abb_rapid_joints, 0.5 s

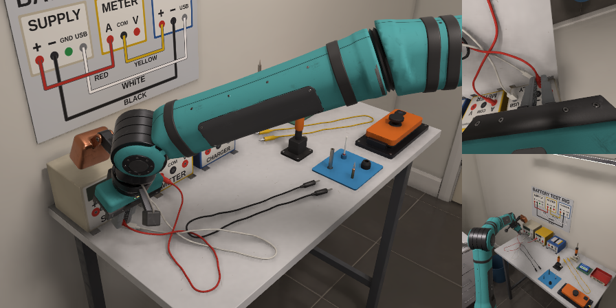R joints -19 14 101 -20 49 50, 812 200 56, 38 -14 -91, 34 94 -1, 10. Camera 320 771 658, 36 -77 -53, -90 -43 1
MoveAbsJ [-19.2,13.5,100.6,-20.3,48.5,50.1], vmax, fine, tool0;
g_MoveTo 10.0;

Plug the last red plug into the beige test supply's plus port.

MoveAbsJ [-18.6,15.7,98.3,-18.4,47.3,45.9], vmax, fine, tool0;
g_MoveTo 0.0;
